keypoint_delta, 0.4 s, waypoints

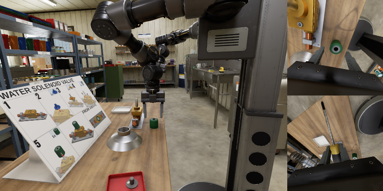R 63 141 1034, -34 92 -20, 91 28 -30, 27. L 39 271 708, 0 100 0, 100 0 -8, 68. Camera 336, -1 23 97, 100 3 0

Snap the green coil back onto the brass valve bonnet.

R500500500525507492476492508 L504552503
